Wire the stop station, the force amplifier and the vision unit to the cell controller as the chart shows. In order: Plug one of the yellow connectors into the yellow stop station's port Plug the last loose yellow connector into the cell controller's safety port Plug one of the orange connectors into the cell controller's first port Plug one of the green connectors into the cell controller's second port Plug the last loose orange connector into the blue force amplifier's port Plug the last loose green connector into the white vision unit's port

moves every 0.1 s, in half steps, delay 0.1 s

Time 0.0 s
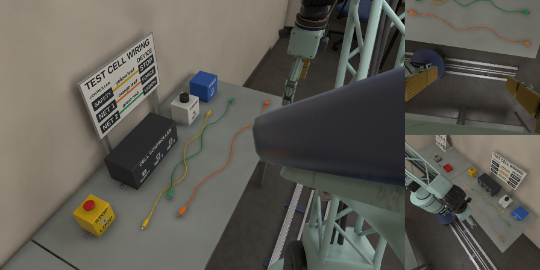C545 R574653459499600504548497587176e560496363

hold
B500498503
B500493509
B500486519
B500479529
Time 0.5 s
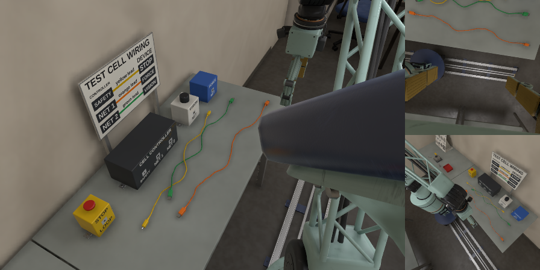C545 R572653461499600504547497588176e560496364

B499471538
B498464547
B496458555
B494452562
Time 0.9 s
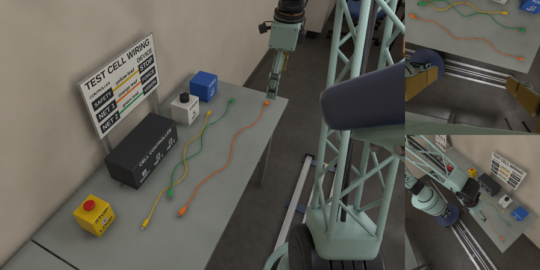C545 R555654475498600504534497594176e557496378

B492447568
B488442573
B483439577
B479437580
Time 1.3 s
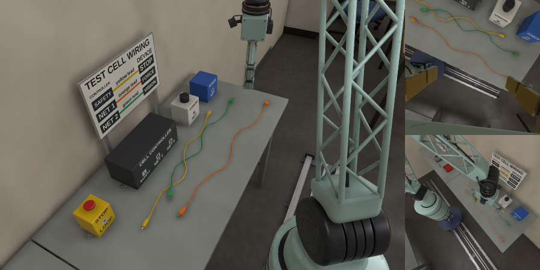C545 R535653489498600503516497599176e554496391

B475437582
B471438583
B468441583
B465444581
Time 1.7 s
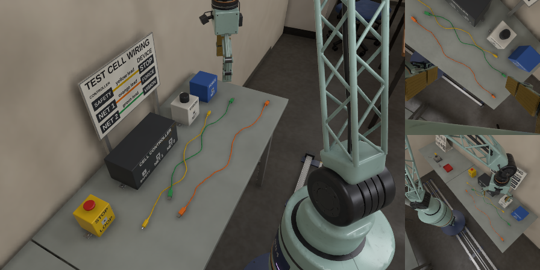C545 R507654501498600502489497599176e551496414

B463448579
B463454575
B463460570
B465466564
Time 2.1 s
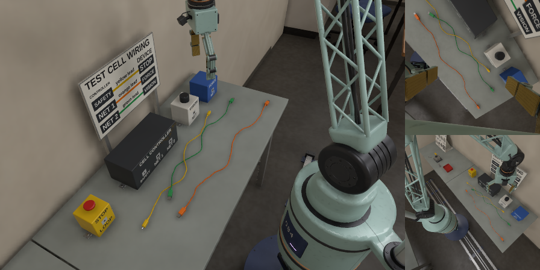C545 R489654501498600502467498594176e551496427

B468471557
B471477549
B475482541
B481486532
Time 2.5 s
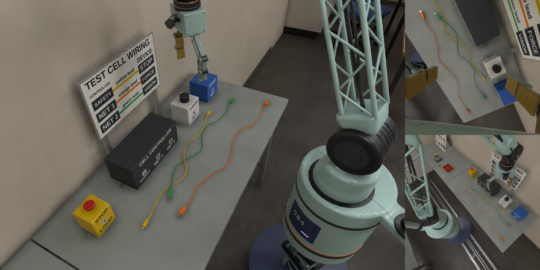C545 R480654498497600501454497589176e552496432

B487491523
B492496513
hold
hold
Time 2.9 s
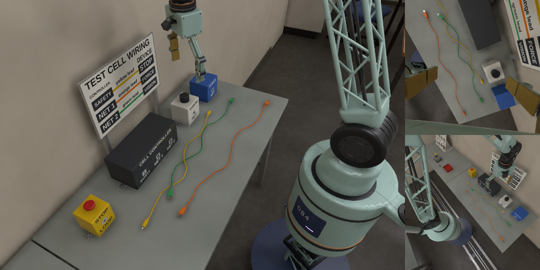C545 R477653495496600501449497586176e553496434

hold
hold
hold
hold
R493506484500500500460
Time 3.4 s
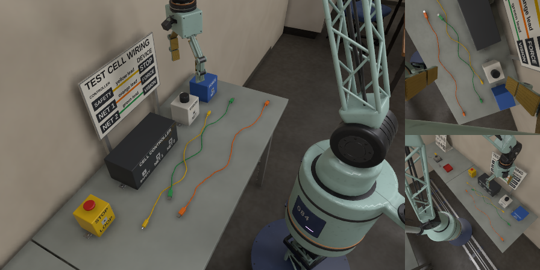C545 R477654495496600501449497586176e553496434

R488512464500500500460
R481520440500496500460
R477522423500490500460
R474526408500486500460
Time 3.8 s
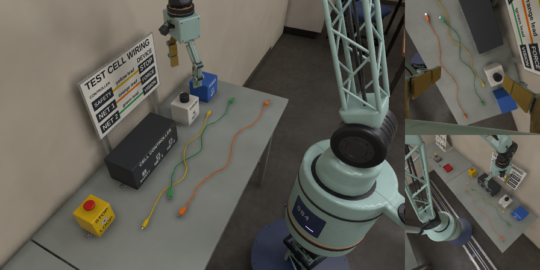C545 R474657486496600501448497585149e550496430

R476528400500484500460
R476530400498484502460
R473530402498484502460
R473532404496486501460
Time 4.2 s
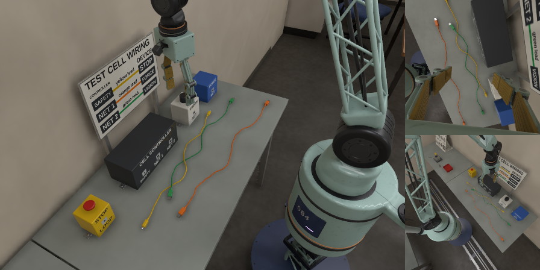C545 R468663465497600502438496578102e546496421

R471532403496486501466
R464532406496484501500
R460530407496484501500
R457532408496484501500
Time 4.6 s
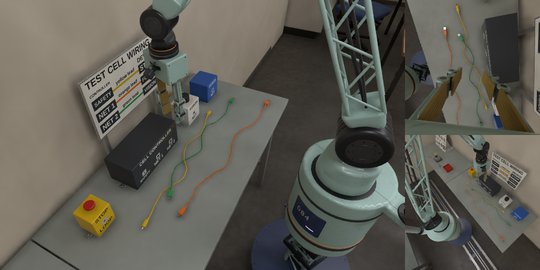C545 R461670444497600502430497571060e538498414

R455534408495484503500
R454536405495484503500
R454532405495484503500
R456532404496486501500
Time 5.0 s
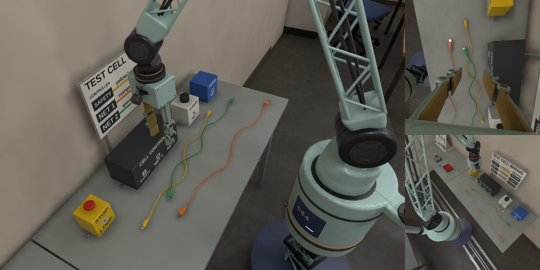C545 R452677424497600501422497562060e528502406

R458532404496486501500
R460534405495484503500
R466534406495484503500
R469532409495484503500
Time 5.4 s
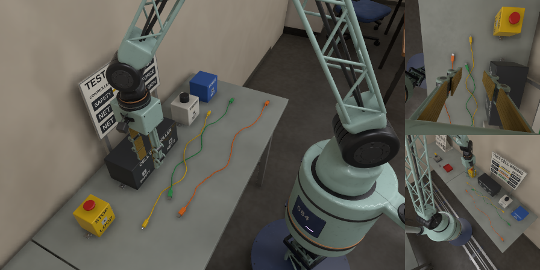C545 R443684403497600501415497553060e518507396

R470528415495484503500
R475520431495484503500
R479518448496486501500
R485512468496488501500
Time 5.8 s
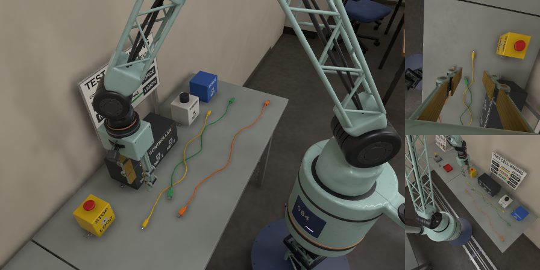C545 R438689386497600500410497543060e512511387

R490508481498492502500
R495502493497496503500
hold
R500500502
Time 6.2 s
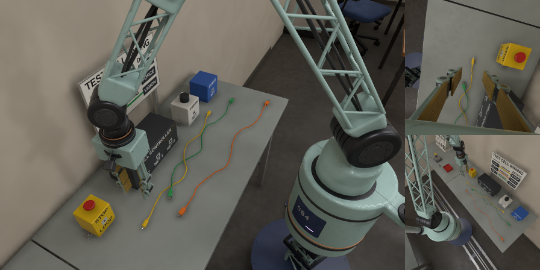C545 R436691382496600499408497538060e511511386

hold
hold
hold
R500502500
R500512500e498512500
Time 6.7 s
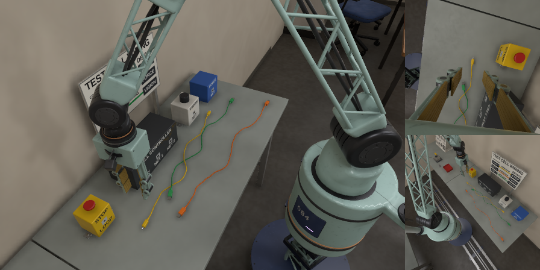C545 R436691383496600498408497538060e511511387

R500526500e500528500
R500540498e500540500
R500548500e496546499
R500552500e492548500
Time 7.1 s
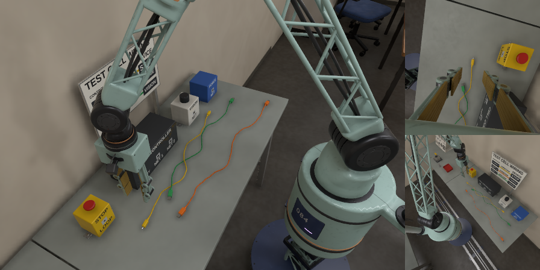C545 R436696383496600498408497538060e511516387

R500548500e494546501
R500538500e500540500
R500536500500500500500e502538500
R500540500e500542500
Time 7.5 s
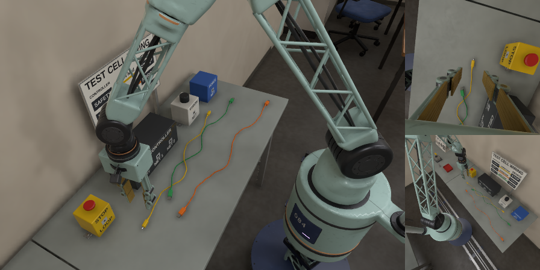C545 R436706383496600498408497538060e510526386

R500544500e500544500
R500542500e502542500
R500542500e500542500
R500540500e502540500
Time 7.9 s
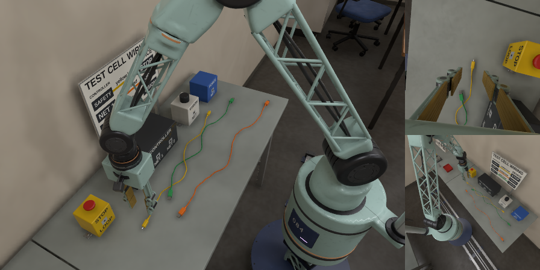C545 R436716383496600498408497538060e510537387

R500540500e502542500
R500542500e502542500
R500540500e502542500
R500530500e508536500
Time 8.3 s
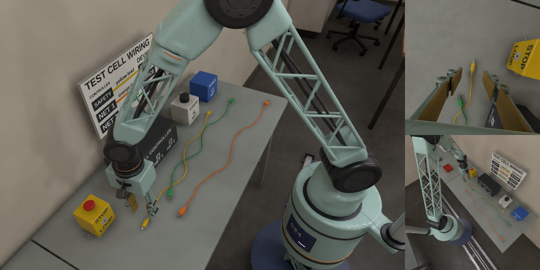C545 R436724383496600498408497538060e510544387

R500516500e508522500
hold
hold
hold
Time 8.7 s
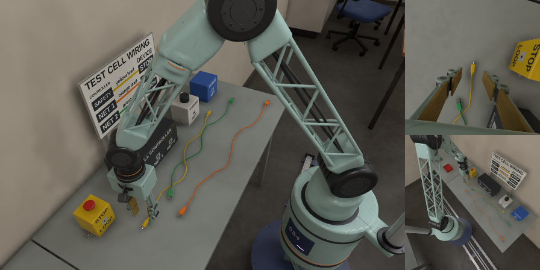C545 R436728383496600498408497538060e511549387

hold
hold
R498522498500502500466
R498540498500504500500
